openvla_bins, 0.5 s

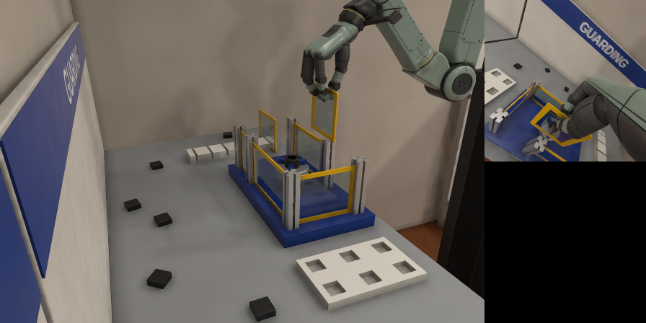R 204 -167 931, 2 91 41, -93 17 -33, 0, tips 20 45 149, 28 63 150, 5 63 149, -16 61 145. Base. Camera 532, -4 -91 -41

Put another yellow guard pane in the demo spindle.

156 151 95 128 127 128 0 128 128 128 128 128 128 128 128 128 128 128 128 128 128 128
